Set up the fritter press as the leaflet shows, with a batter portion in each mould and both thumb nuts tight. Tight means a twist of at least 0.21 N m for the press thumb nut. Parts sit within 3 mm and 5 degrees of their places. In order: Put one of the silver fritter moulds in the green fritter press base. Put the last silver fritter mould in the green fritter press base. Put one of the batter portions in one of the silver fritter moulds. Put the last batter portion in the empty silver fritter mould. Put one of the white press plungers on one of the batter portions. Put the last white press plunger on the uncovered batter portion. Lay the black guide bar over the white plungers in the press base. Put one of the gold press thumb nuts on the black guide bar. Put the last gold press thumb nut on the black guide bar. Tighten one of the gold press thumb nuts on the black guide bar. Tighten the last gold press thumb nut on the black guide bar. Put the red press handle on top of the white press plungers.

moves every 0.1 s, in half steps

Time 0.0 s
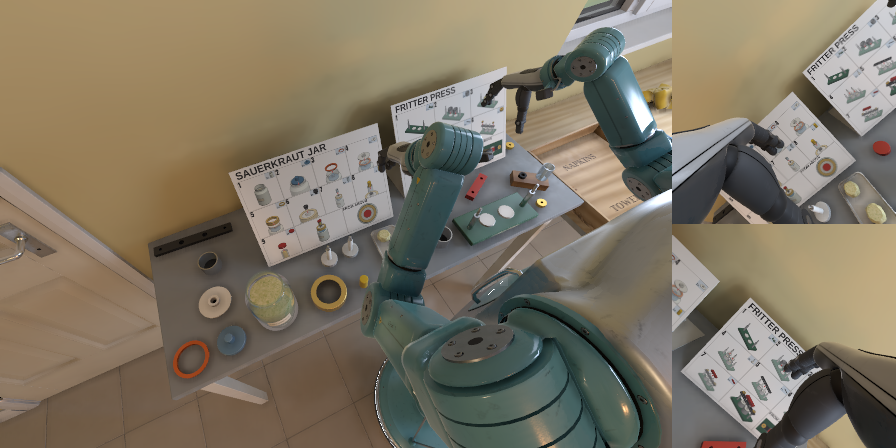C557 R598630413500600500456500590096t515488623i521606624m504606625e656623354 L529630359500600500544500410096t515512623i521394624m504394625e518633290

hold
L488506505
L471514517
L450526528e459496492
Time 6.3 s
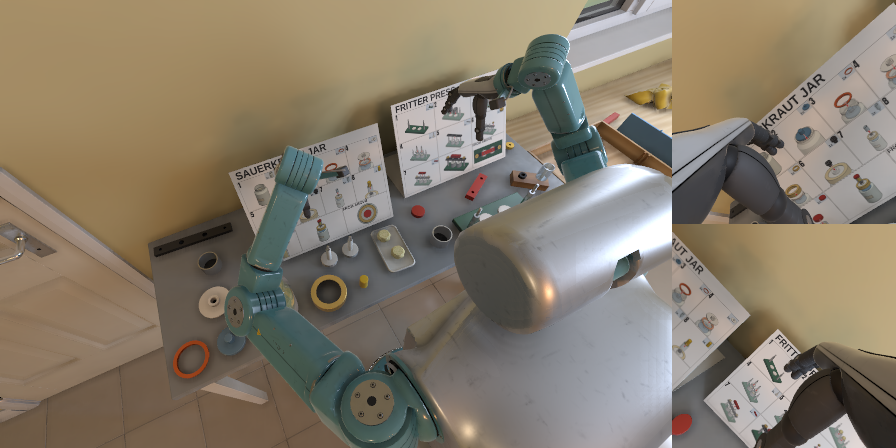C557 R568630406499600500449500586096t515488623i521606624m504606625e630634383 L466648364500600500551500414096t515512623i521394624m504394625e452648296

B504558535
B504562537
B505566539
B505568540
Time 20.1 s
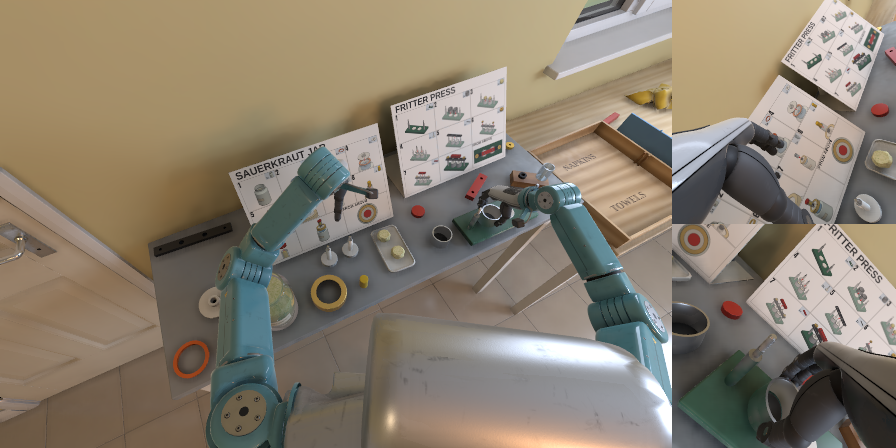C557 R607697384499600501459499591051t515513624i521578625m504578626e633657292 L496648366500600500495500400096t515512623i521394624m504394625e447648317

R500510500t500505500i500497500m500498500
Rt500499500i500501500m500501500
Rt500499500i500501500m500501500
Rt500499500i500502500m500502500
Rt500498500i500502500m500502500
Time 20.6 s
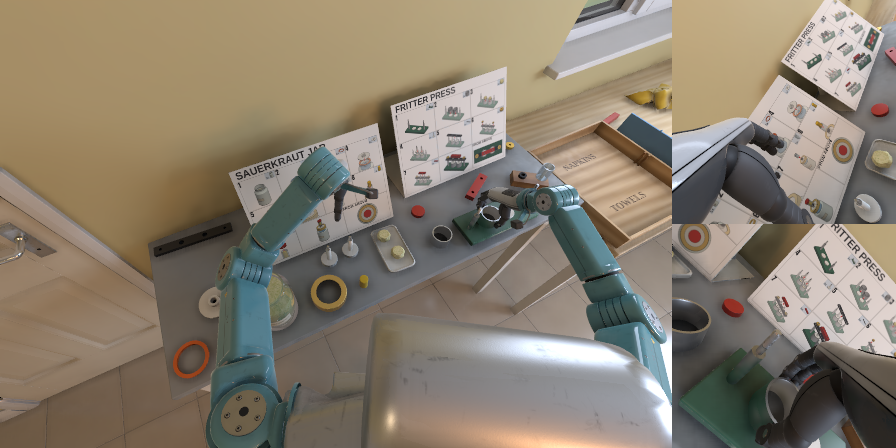C557 R607699384499600501459499591056t515510624i522580626m504580626e633657292 L496648366500600500495500400096t515512623i521394624m504394625e447648317

Rt500495500i500506500m500507500
Rt500493500i500508500m500508500
Rt500496500
Rt500499500
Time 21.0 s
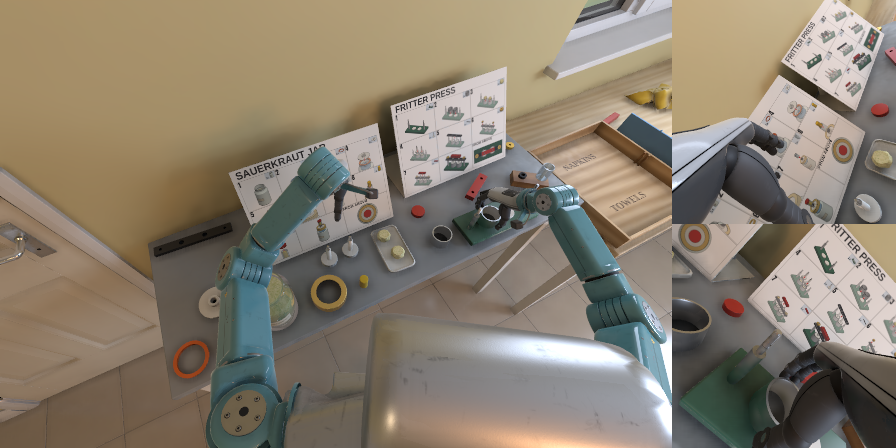C557 R607699384499600501459499591069t515505624i522588626m504589626e633657292 L496648366500600500495500400096t515512623i521394624m504394625e447648317

hold
Rm500500499
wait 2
R501480498
R497460496t500497500i500503500m500503500
R486454493t500495500i500505500m500505500
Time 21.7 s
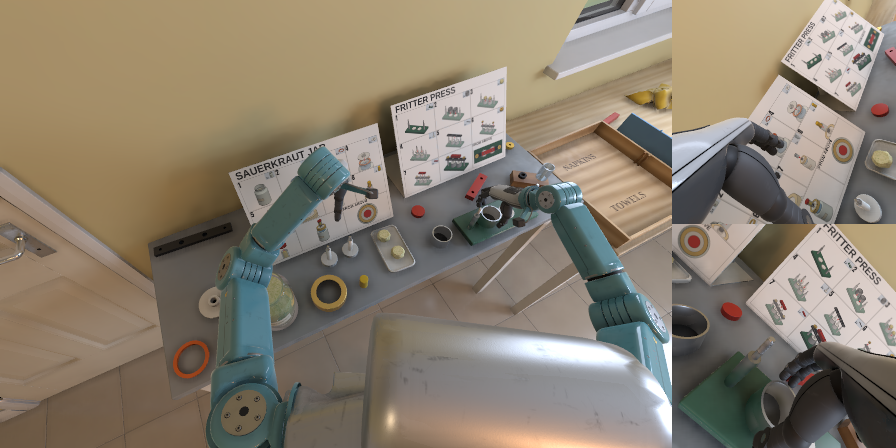C557 R607695383499600501459499591070t515504624i522589626m504589625e634656292 L496648366500600500495500400096t515512623i521394624m504394625e447648317

R466460487
R439476478
R418494467498498499500e496508498
R407508463
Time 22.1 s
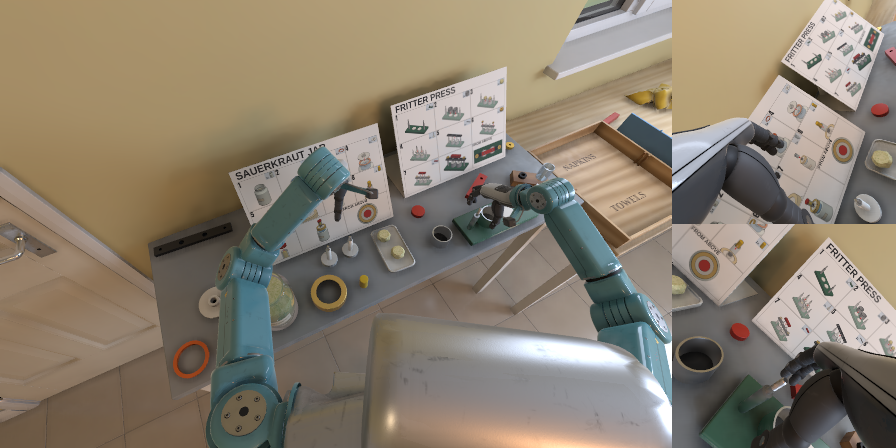C557 R596689379499600501459499591078t515500624i522593626m504593625e634656292 L496648366500600500495500400096t515512623i521394624m504394625e447648317

R407512463
R410514465500498500500
R418514467
R437510474
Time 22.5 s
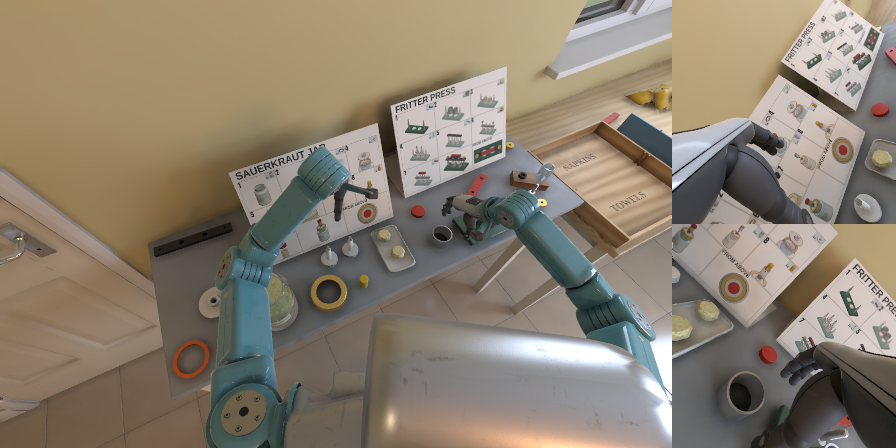C557 R577692371500600501458499591078t515500624i522593626m504593625e629661293 L496648366500600500495500400096t515512623i521394624m504394625e447648317

R456506484
R477504493
hold
hold
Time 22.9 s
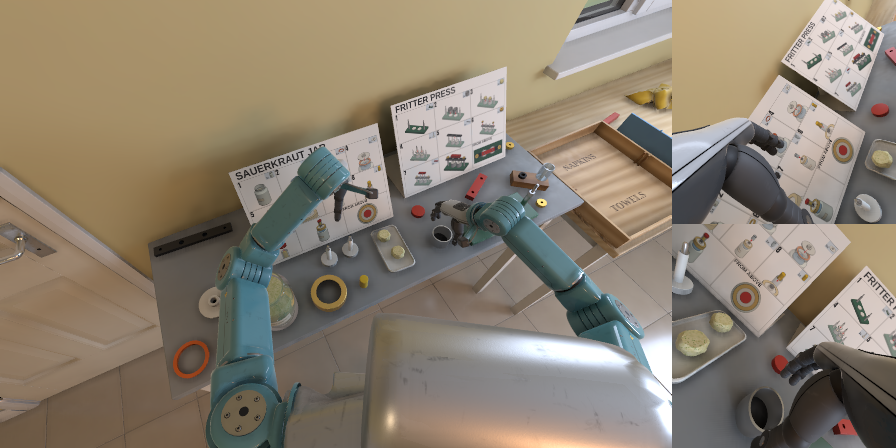C557 R570693369500600501458499591078t515500624i522593626m504593625e627662293 L496648366500600500495500400096t515512623i521394624m504394625e447648317

hold
R500516504499498502500
R497532505
R498540504
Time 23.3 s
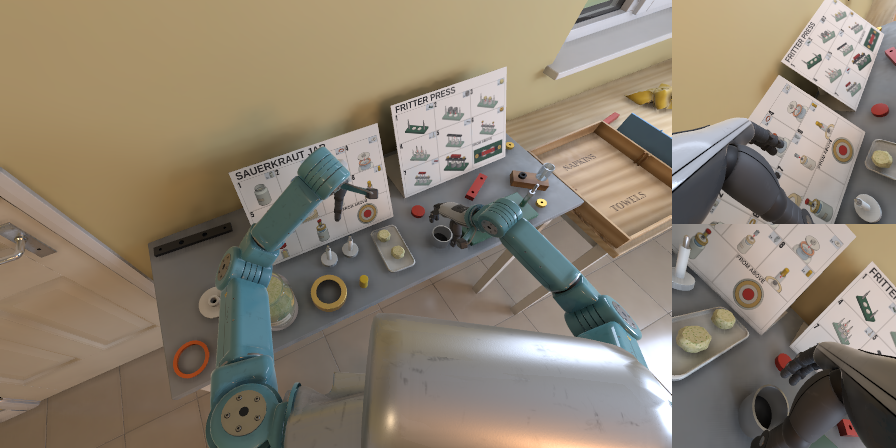C557 R570697370499600500457499590078t515500624i522593626m504593625e626663293 L496648366500600500495500400096t515512623i521394624m504394625e447648317

R499536502t501502500i499498500m500497500
R502530501t501508500i499492500m500491500
R502522501t500511500i500489500m500488500
R500514500t500511500i500489500m500488500
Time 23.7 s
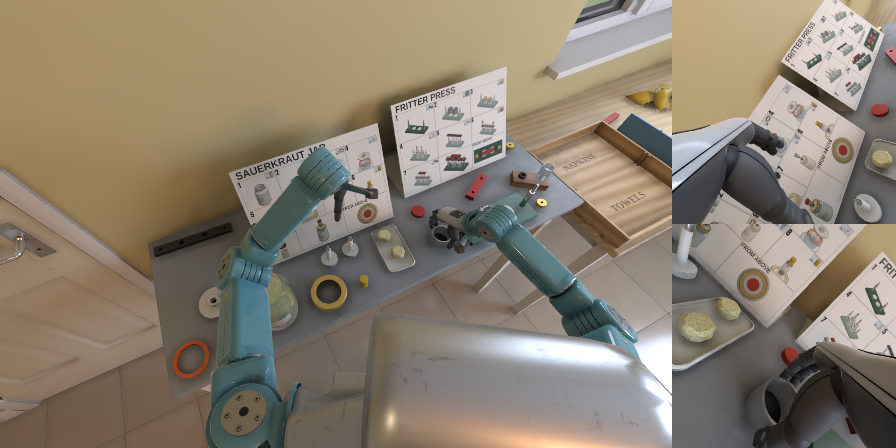C557 R571703370499600500457499590060t515508625i521584626m504583625e626666292 L496648366500600500495500400096t515512623i521394624m504394625e447648317

Rt500511500i500490500m500494500
Rt500508500i500495500m500495500
Rt500501500i500499500m500499500
Rt501508499i500495499m500497499
Rt501515498i500490498m500495499
Rt501518498i500488499m500494499
Rt501519497i499487498m500492499
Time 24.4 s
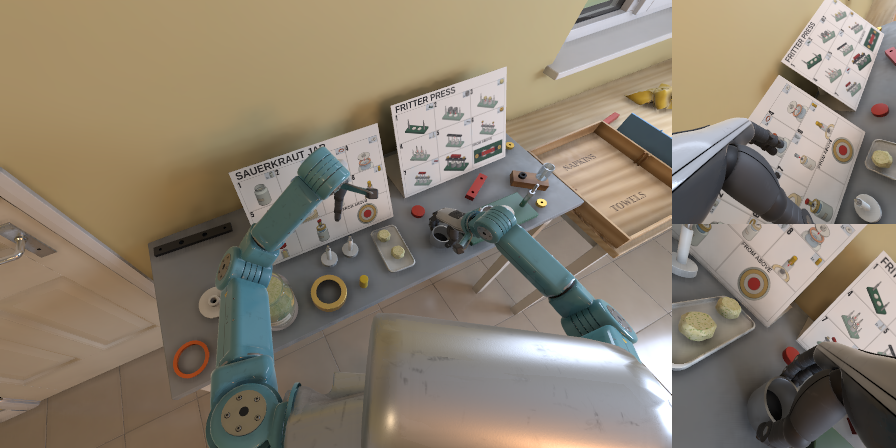C557 R570703370499600500457499590051t515513624i522579625m504579625e625666292 L496648366500600500495500400096t515512623i521394624m504394625e447648317

Rt501519497
Ri499487498
R500496500
R499482502
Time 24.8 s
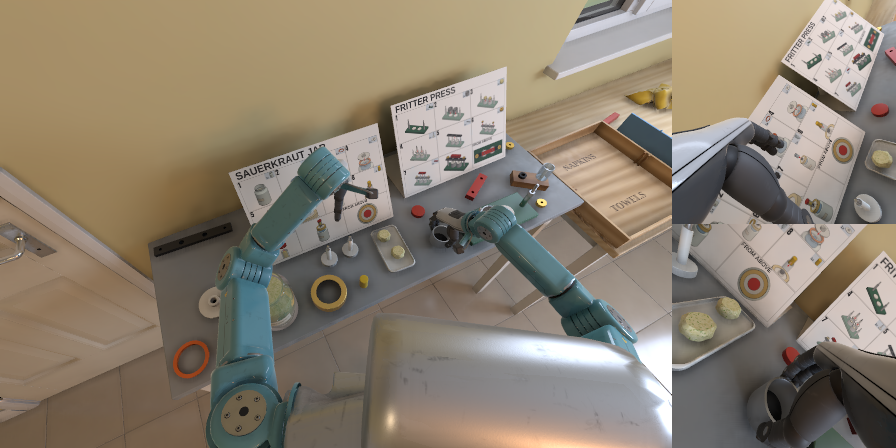C557 R570703370499600500457499590051t515513624i521578625m503578625e625666292 L496648366500600500495500400096t515512623i521394624m504394625e447648317

R499462502
R499444502
R499430502
R499420502
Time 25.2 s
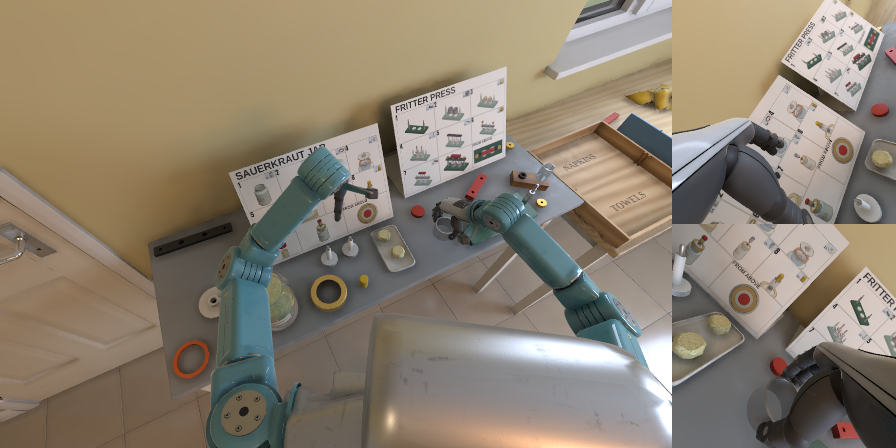C557 R570690370499600501457499590051t515513624i521578625m503578625e626662294 L496648366500600500495500400096t515512623i521394624m504394625e447648317

R498422499
R498438499498500499500
R498456499
R500476500
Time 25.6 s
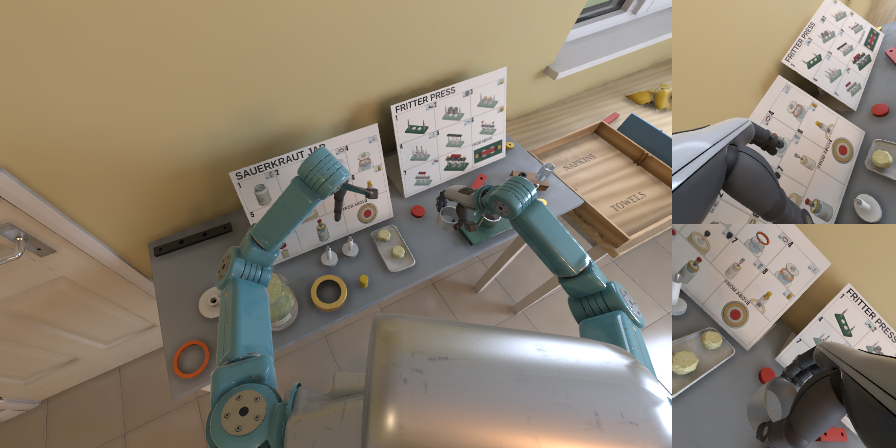C557 R570678370499600500457500590051t515513624i521578625m503578625e626657298 L496648366500600500495500400096t515512623i521394624m504394625e447648317

hold
hold
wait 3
R500502500
Rt500519497m501493498
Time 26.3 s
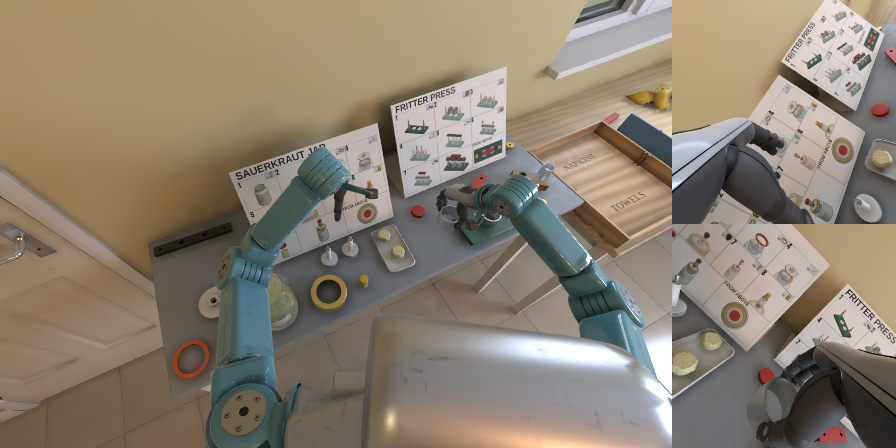C557 R570678370499600500457500590051t515513624i521578625m503578625e626656298 L496648366500600500495500400096t515512623i521394624m504394625e447648317

hold
hold
R502480501
R510460503
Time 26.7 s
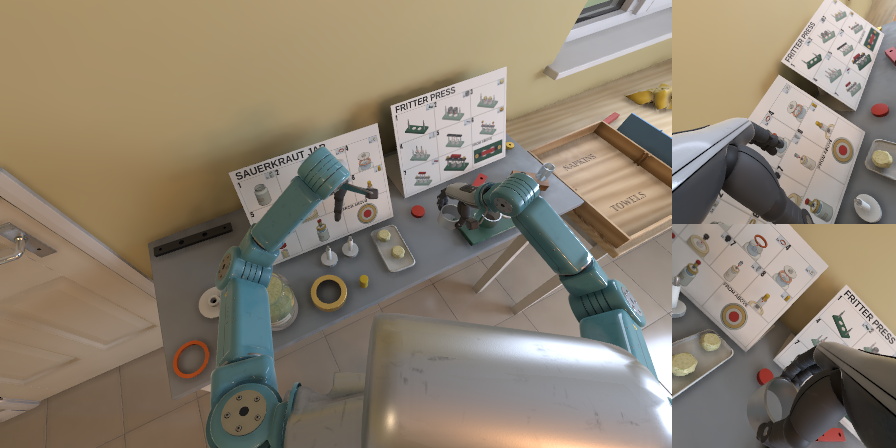C557 R570676370499600500457500590051t515513624i521578625m504578625e626656299 L496648366500600500495500400096t515512623i521394624m504394625e447648317

R534448513e516466508
R560448524
R578462531
R588480534500502500500
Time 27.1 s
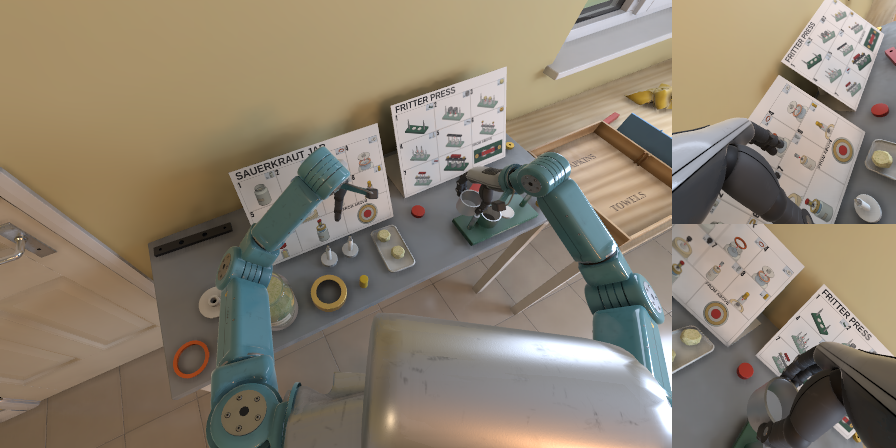C557 R583667375499600499457500590051t515513624i521578625m504578625e630649300 L496648366500600500495500400096t515512623i521394624m504394625e447648317

R592492536
R593496539503502499500
R593500537
R593504534
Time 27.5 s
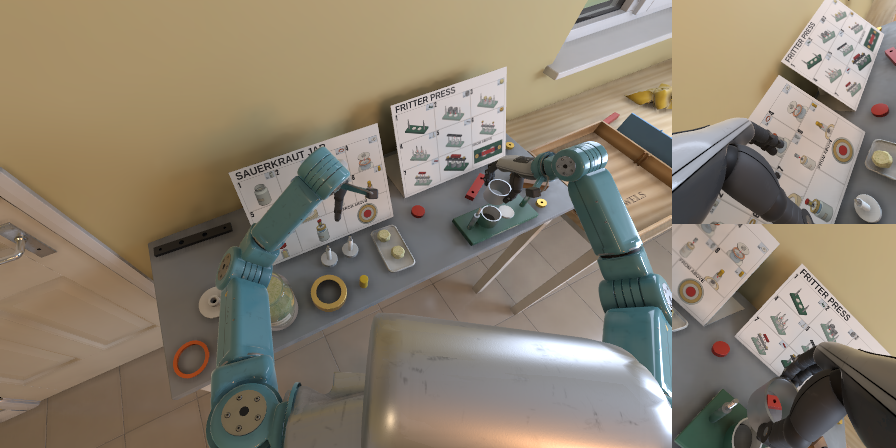C557 R603666383499600500458499591051t515513624i521578625m504578625e633645298 L496648366500600500495500400096t515512623i521394624m504394625e447648317

R588516534
R581532531
R568554526501502498500
R555574520
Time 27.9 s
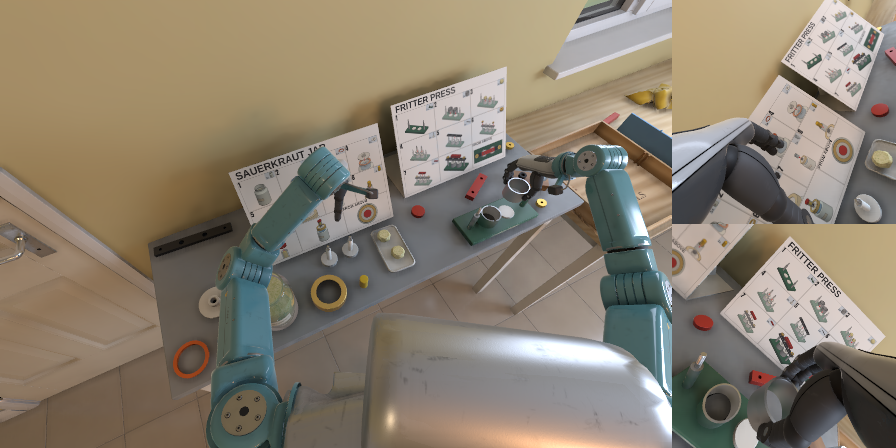C557 R620675389499600500459500591051t515513624i521578625m504578625e633644299 L496648366500600500495500400096t515512623i521394624m504394625e447648317

R536586514
R520584508
R509568505
R504546502
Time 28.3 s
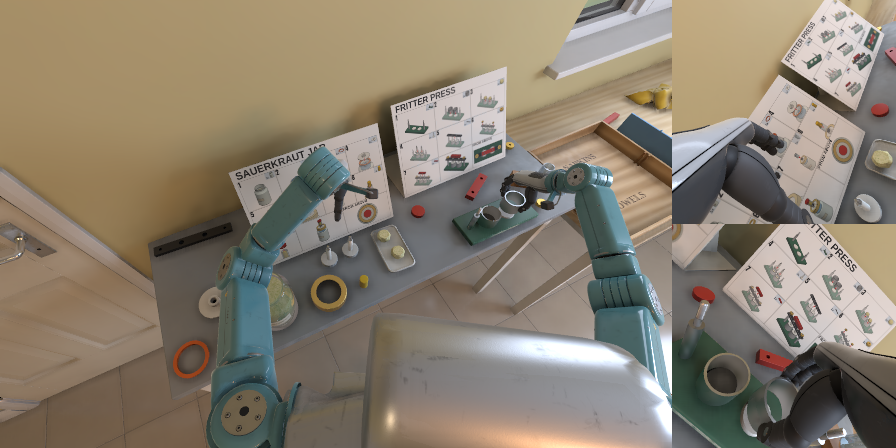C557 R624691391500600500459500591051t515513624i521578625m504578625e630648299 L496648366500600500495500400096t515512623i521394624m504394625e447648317

R500522500
R500506500501502498500
hold
R500500500
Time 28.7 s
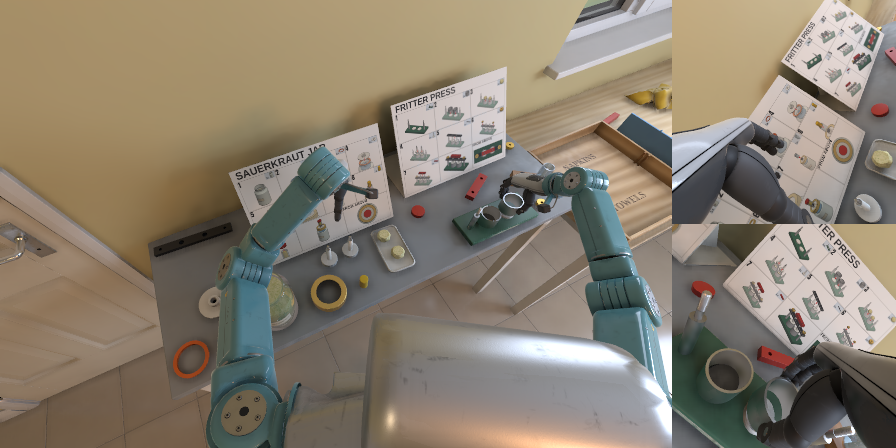C557 R624693391501600501459499591051t515513624i521578625m504578625e630650299 L496648366500600500495500400096t515512623i521394624m504394625e447648317

R500502500
R502508501
R504516502
R502520501499500502500
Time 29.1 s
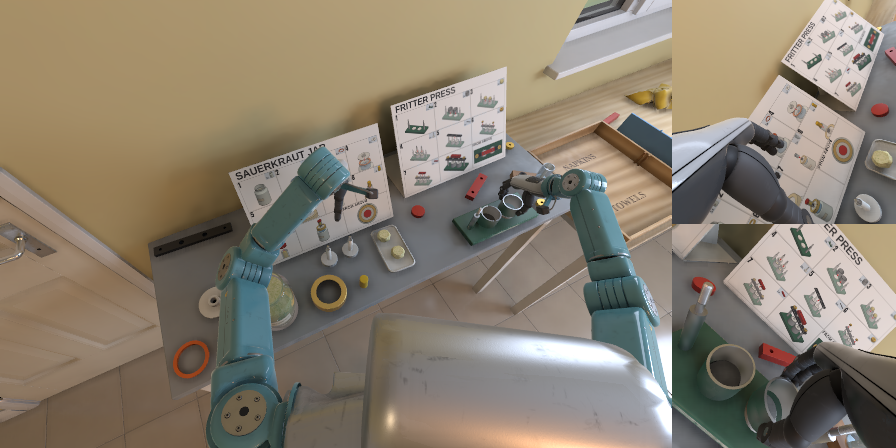C557 R624695391501600501460500591051t515513624i521578625m504578625e629650299 L496648366500600500495500400096t515512623i521394624m504394625e447648317

R501518498
R501514498
R500512500t501515499i500491499m501494499
Rt500505500i500497500m500498500
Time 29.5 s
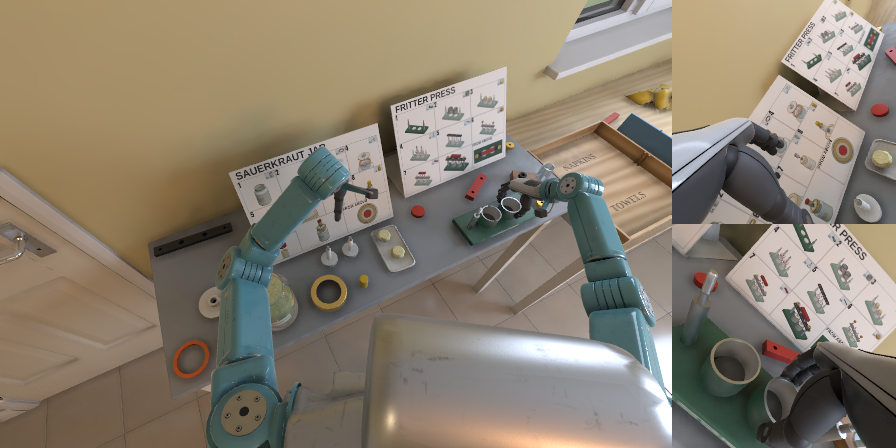C557 R624698391500600501459499591051t515512624i521578625m504578625e628651299 L496648365500600500495500400096t515512623i521394624m504394625e447648317

Rt500499500i500501500m500501500
Rt500499500
Rt500499500i500502500m500502500
Rt500498500i500502500m500503500
Rt500495500i500507500m500507500
Rt500494500i500508500m500508500
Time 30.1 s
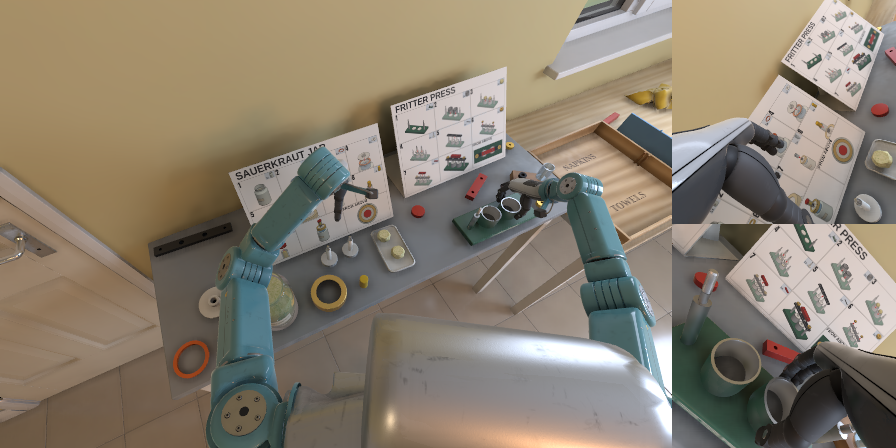C557 R624698391500600501459499591059t515508624i521582626m504583625e628651299 L496648365500600500495500400096t515512623i521394624m504394625e447648317

Rt500497500
hold
hold
hold
R500478500
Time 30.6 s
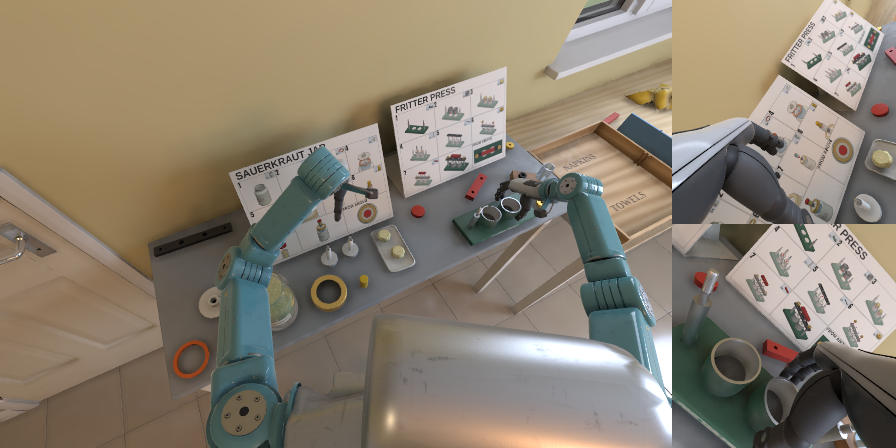C557 R624698391500600501459499591068t514505624i522588626m504588625e628651299 L496648366500600500495500400096t515512623i521394624m504394625e447648317

R496456498t501503500i500498500m500497500
R478450491500504500500t501505500i500495500m500495500
R454460481500508500500e525504477
R428480470500512500500t500501500i499500500m501500500
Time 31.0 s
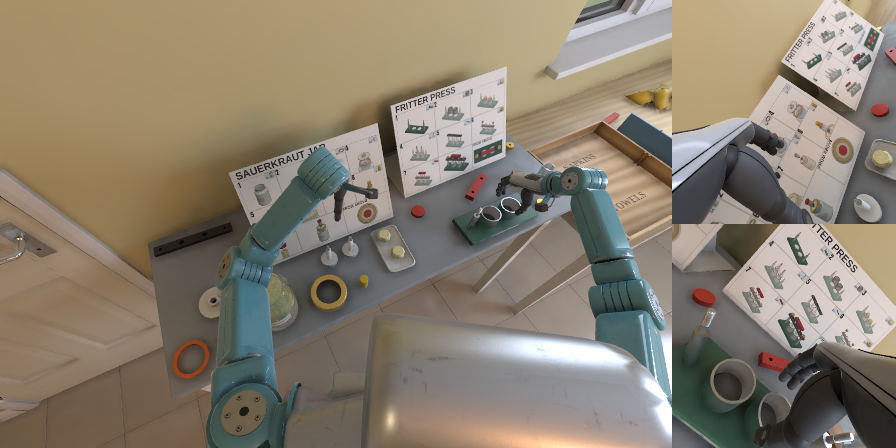C557 R620689389500600501462499593060t515509624i521584625m504584625e632650297 L496648366500600500495500400096t515512623i521394624m504394625e447648317

R410496460499514502500t500506500i500497500m500498500
R399504457499514502500t500501500i500498500m500498500
R397504456499514502500t500504500i500497500
R396506453499514502500t500499500i500499500
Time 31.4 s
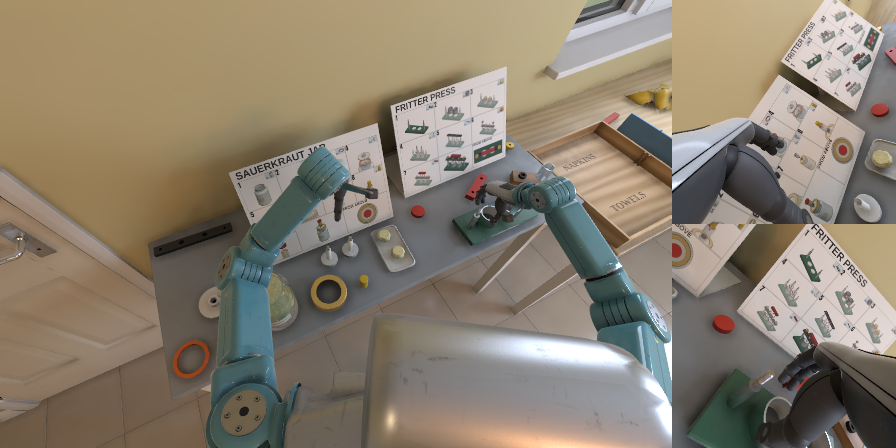C557 R599689380500600501472499596056t515512625i521582626m504583625e633657292 L496648366500600500495500400096t515512623i521394624m504394625e447648317

R394508452499514502500
R395508455500514500500
R398510458500514500500
R399510461499514502500
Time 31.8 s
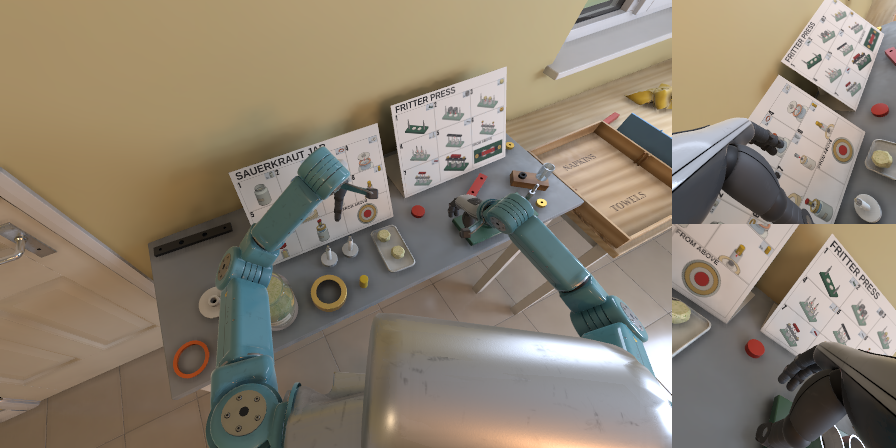C557 R577691371500600501482499598056t515512625i521582626m504582625e627663293 L496648366500600500495500400096t515512623i521394624m504394625e447648317

R397510460499514502500
R396508466500514500500
R395506477500514500500
R390502495500514500500e410502535
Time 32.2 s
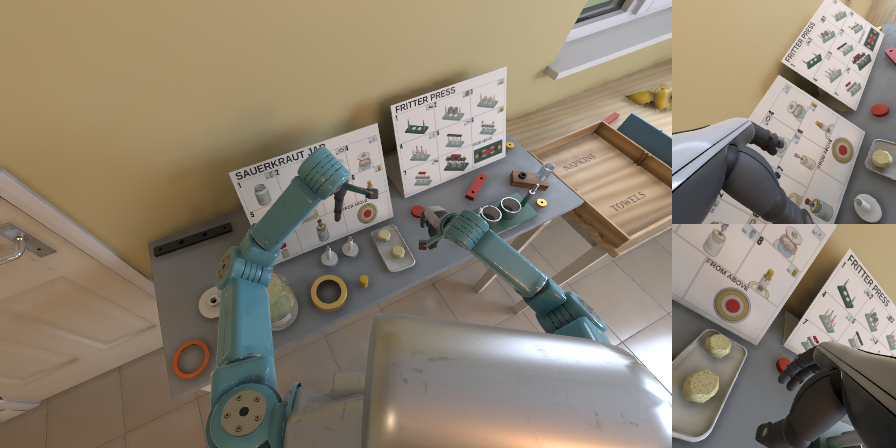C557 R555693364500600501493499600056t515511625i521582626m504582625e613668297 L496648365500600500495500400096t515512623i521394624m504394625e447648317

R391500511500516500500e401492539
R398502528500514500500
R410506539500512500500
R436512537500510500500
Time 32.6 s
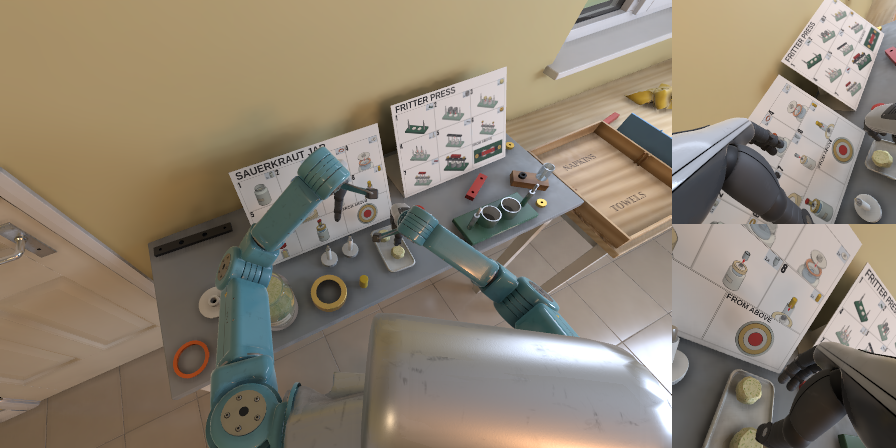C557 R533694369500600501504499600056t515511625i521582626m504582625e591665305 L496648366500600500495500400096t515512623i521394624m504394625e447648317

R460518525500508500500
R483514511
hold
hold
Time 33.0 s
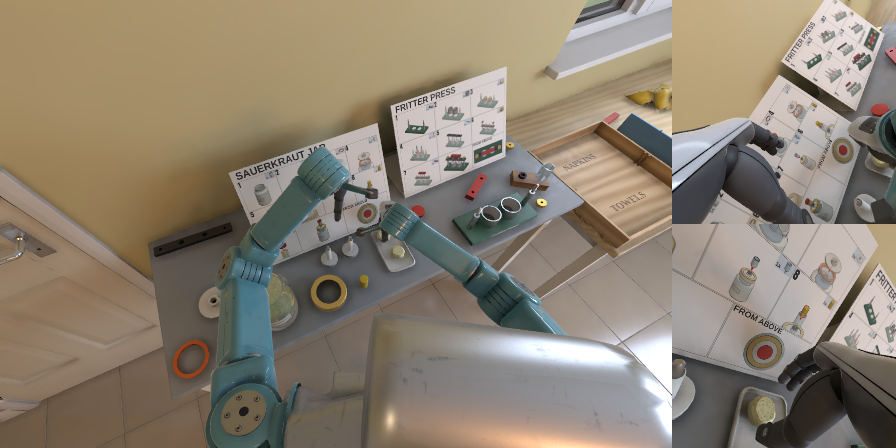C557 R528696372500600500508500600056t515511625i521582626m504582625e584664306 L496648366500600500495500400096t515512623i521394624m504394625e447648317

hold
R499514502501502503500
R499528502
R499532502
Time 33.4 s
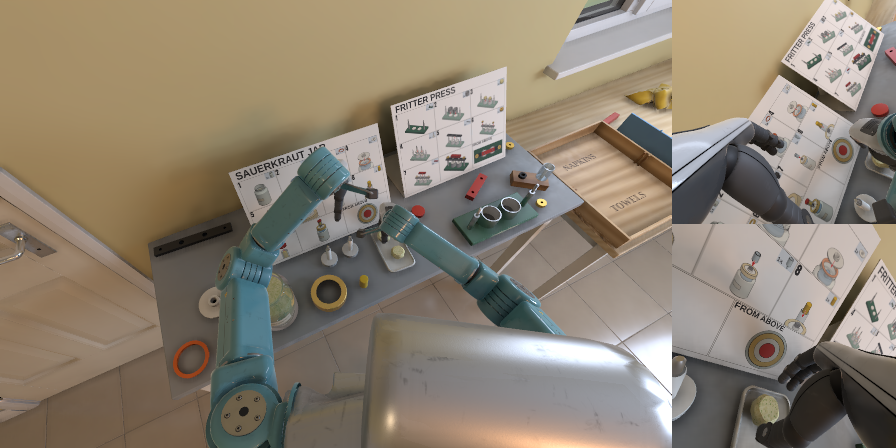C557 R528699372499600501508499600056t515511625i521582626m504582625e584665305 L496648365500600500495500400096t515512623i521394624m504394625e447648317

R502528501t500502500i500497500m500497500
R500524500t500508500i500492500m500492500
R500520500t500512500i500488500m500488500
R500512500t500511500i500489500m500488500
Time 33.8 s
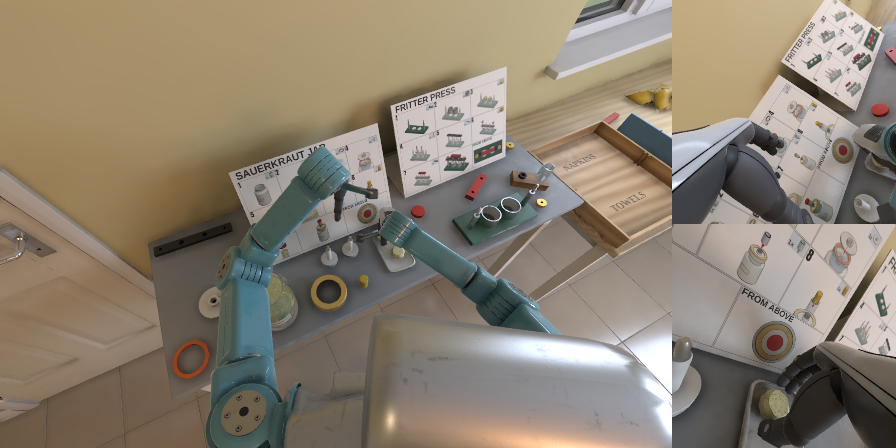C557 R528704373499600501508499600042t515518625i521574626m504575625e584667304 L496648365500600500495500400096t515512623i521394624m504394625e447648317

Rt500504500i500494500m500495500
R502500501t500500499i500498500m500500499
Rt500505499i500497499m500499499
Rt500510498i500495498m500498499
Rt501511498i500494498m500497499
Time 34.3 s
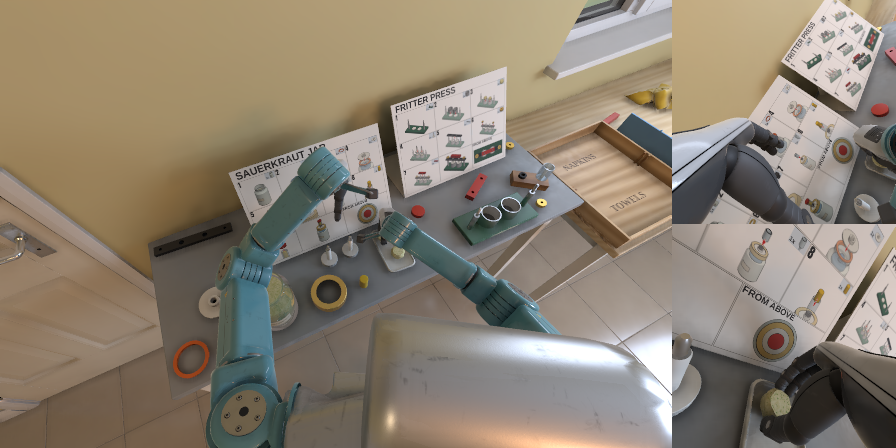C557 R528705373499600501508499600035t515520624i521570625m504571625e584667303 L496648366500600500495500400096t515512623i521394624m504394625e447648317

Rt501511498i499493498m500496499
Ri499493499
hold
hold
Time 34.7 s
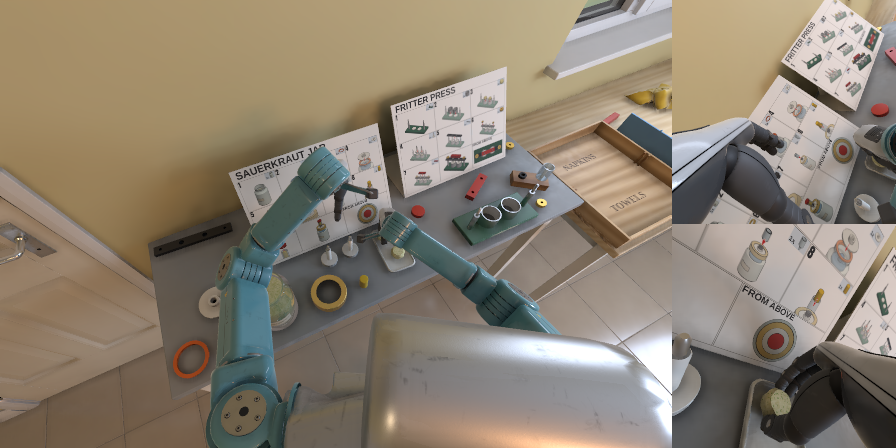C557 R528705373499600501508499600035t515521624i521570625m504571625e584667303 L496648366500600500495500400096t515512623i521394624m504394625e447648317

R500482500
R501462498
R501440498e502474517
R499428497e501468521
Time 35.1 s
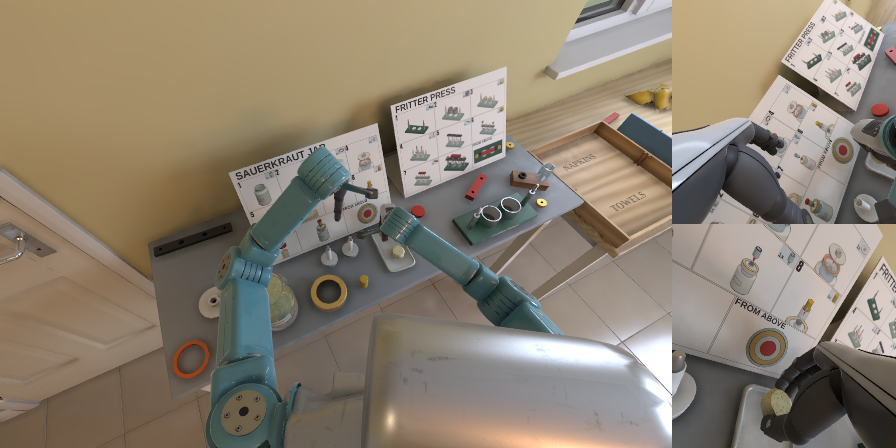C557 R528697373499600501508499600035t515521624i521570625m504571625e585665305 L496648366500600500495500400096t515512623i521394624m504394625e447648317

R500422500e498466521
R500426500
R500440500
R498458499
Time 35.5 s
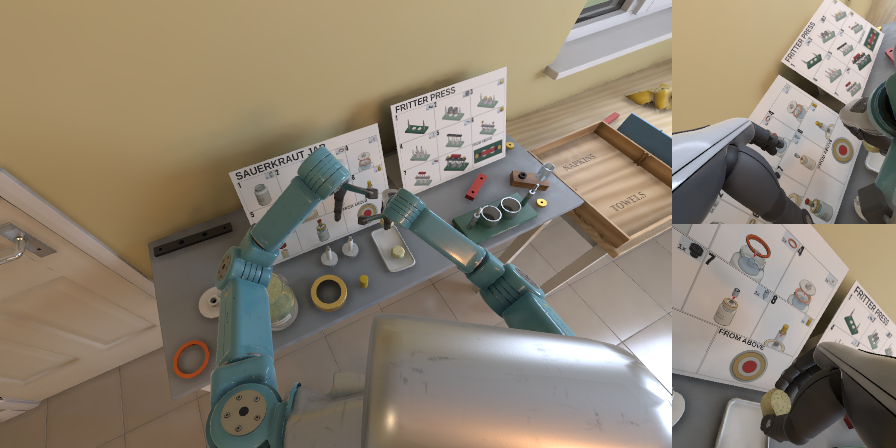C557 R528682372499600501508499600034t515521624i521570625m504571625e584659309 L496648366500600500495500400096t515512623i521394624m504394625e447648317

R498476499
hold
hold
hold
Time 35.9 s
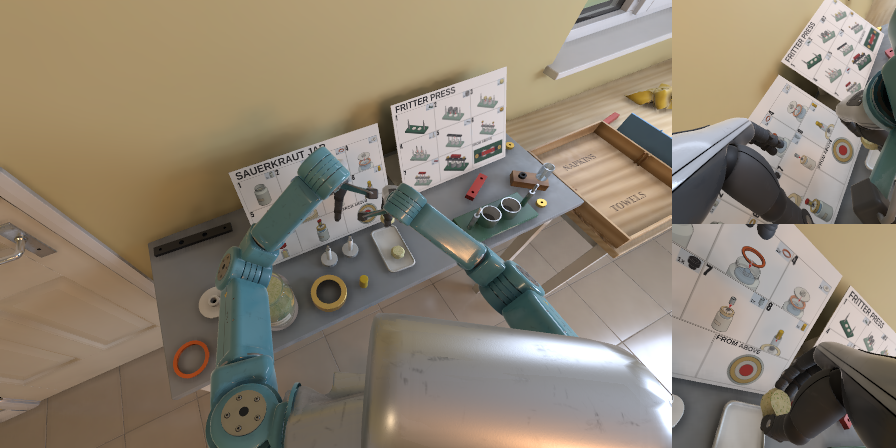C557 R528679372499600501508499600034t515521624i521570625m504571625e584657310 L496648366500600500495500400096t515512623i521394624m504394625e447648317

R504480500500498500500
R514460503500494500500
R542450506500488500500e552462518
R570452509498484499500e586450517
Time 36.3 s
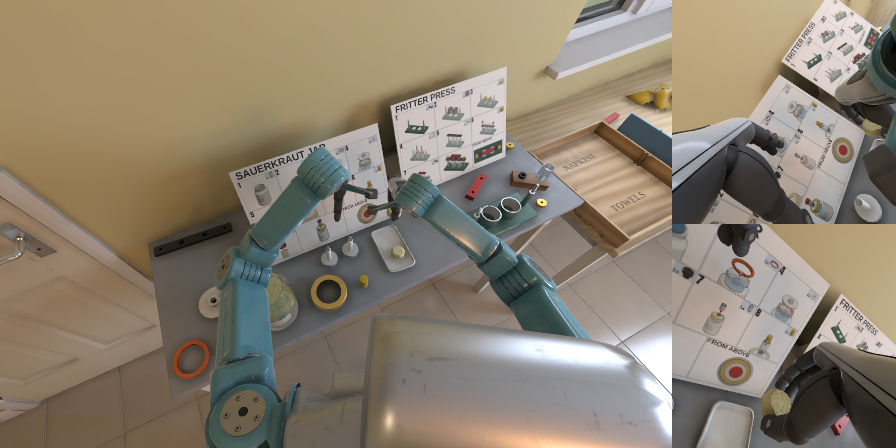C557 R534671373499600501502499600034t515521624i521570625m504571625e589653312 L496648365500600500495500400096t515512623i521394624m504394625e447648317

R592464514500484500500e597464505
R600482516500484500500
R604494517500486500500
R604498516498486499500
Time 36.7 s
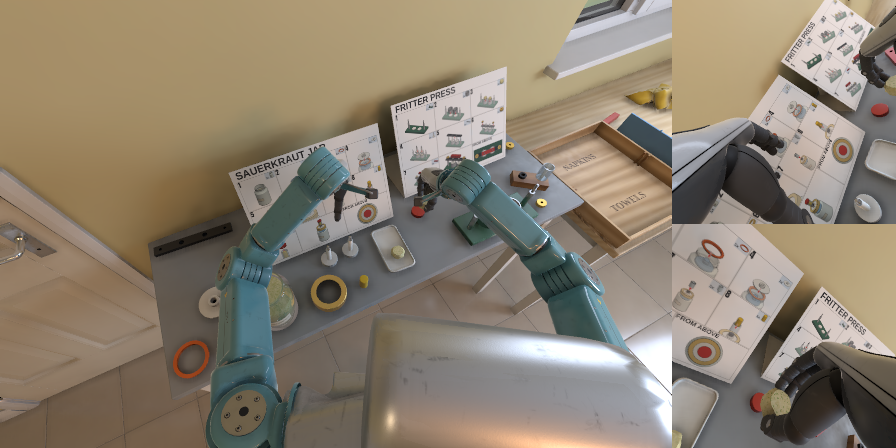C557 R555668376499600501491499600034t515521624i521570625m504571625e608649310 L496648366500600500495500400096t515512623i521394624m504394625e447648317

R606500517498486499500
R606500517500488500500
R607502515500488500500
R607504515500486500500
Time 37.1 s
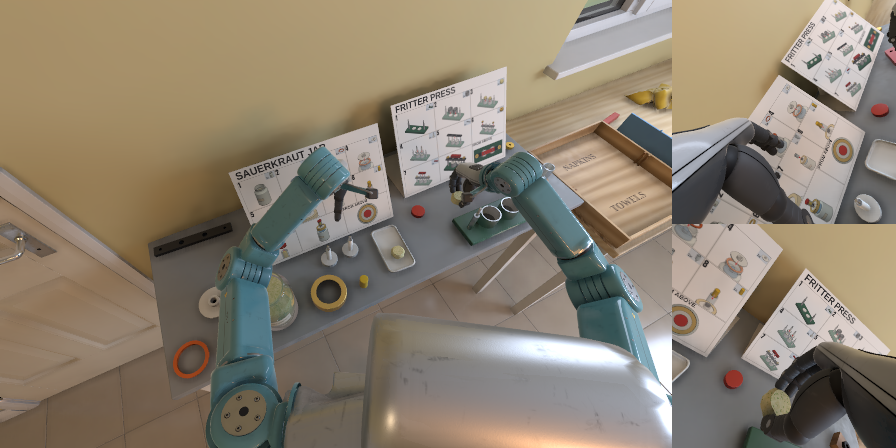C557 R578668379499600501481499598034t515521624i521570625m504571625e622649304 L496648366500600500495500400096t515512623i521394624m504394625e447648317

R605506514500486500500
R604512513500486500500
R599530513500486500500
R587548514500484500500
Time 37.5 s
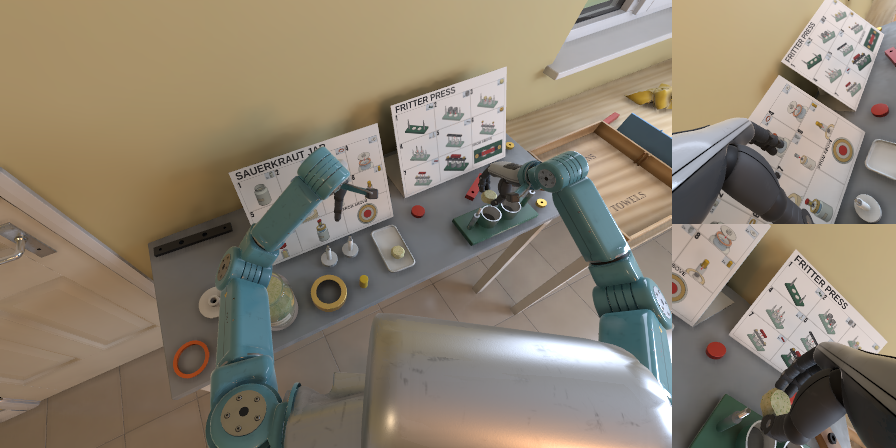C557 R599672382499600500470499596034t515521624i521570625m504571625e632649298 L496648365500600500495500400096t515512623i521394624m504394625e447648317

R567568510500482500500
R546576506500484500500
R523568503500488500500
R508550502501494498500
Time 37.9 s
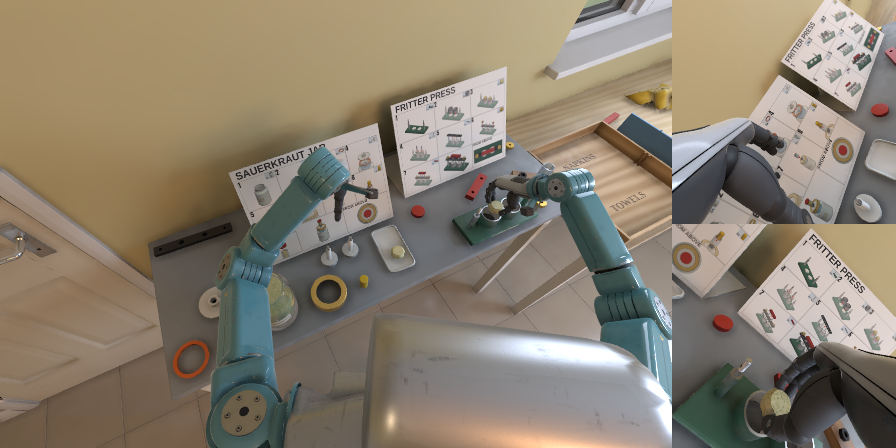C557 R608687384499600500460499592034t515521624i521570625m504571625e634653294 L496648366500600500495500400096t515512623i521394624m504394625e447648317

R500526500
R498510499
R500500500500500500500
hold
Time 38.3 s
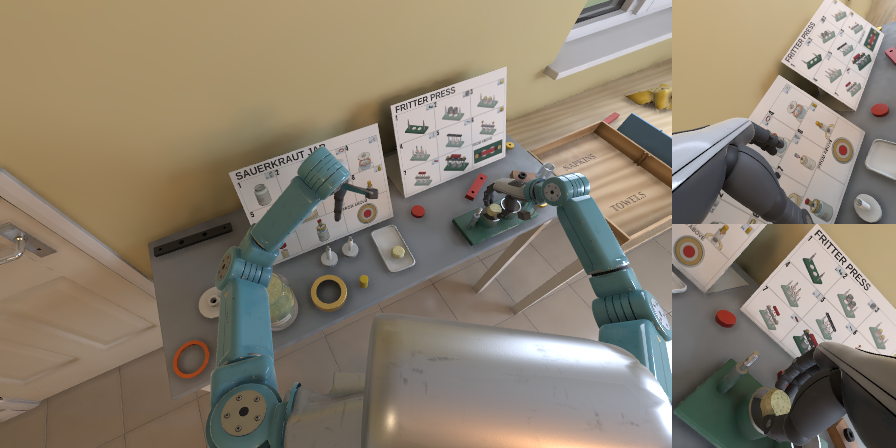C557 R608689384499600500460499592034t515521624i521570625m504571625e634654293 L496648365500600500495500400096t515512623i521394624m504394625e447648317

hold
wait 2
R499506502500498500500
R499514502499498502500
R499516502
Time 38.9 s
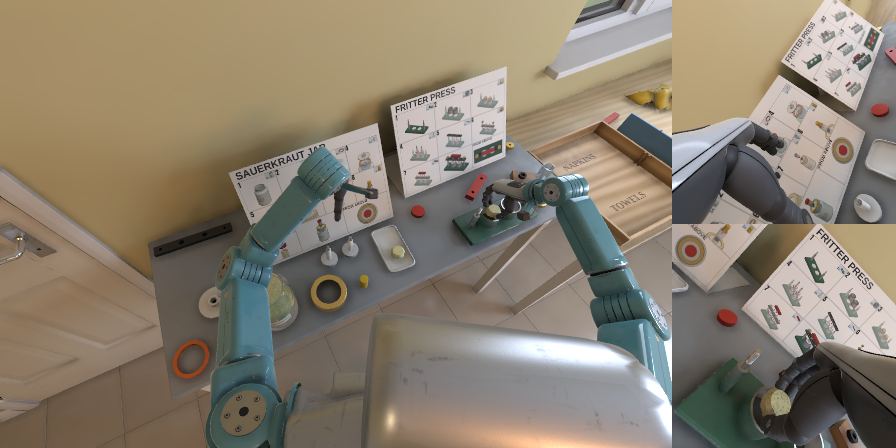C557 R608691384499600500459500591034t515521624i521570625m504571625e633654294 L496648366500600500495500400096t515512623i521394624m504394625e447648317

R500512500t500508499i500494499m501498500
R500508500t500503500i500498500m500499500
Rt500499500i500501500m500501500
Rt500499500i500501500
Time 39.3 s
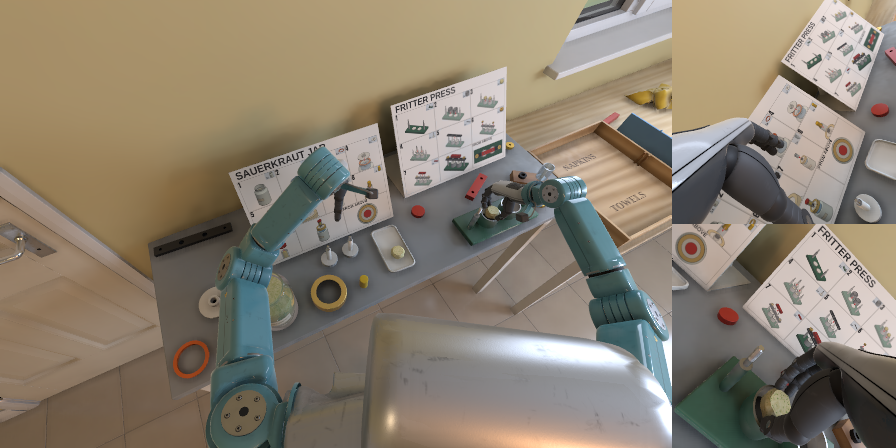C557 R608692384499600500459499591037t515520624i521571626m504572625e633655293 L496648366500600500495500400096t515512623i521394624m504394625e447648317

Rt500498500i500502500m500502500
Rt500498500i500503500m500503500
Rt500495500i500507500m500505500
Rt500497500m500505500
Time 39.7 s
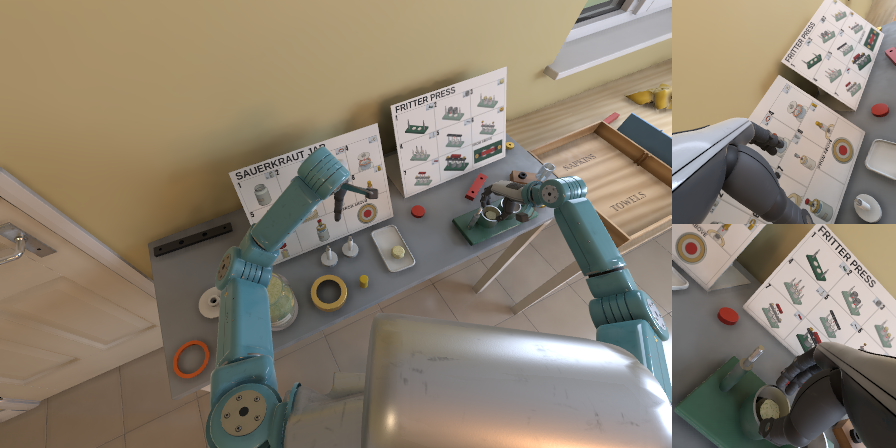C557 R608692384499600500459499591045t515516624i521576626m504576625e633655293 L496648366500600500495500400096t515512623i521394624m504394625e447648317

hold
hold
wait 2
R496496512t500495500i500504500m500505500
R493492523t500490500i500510500m500510500
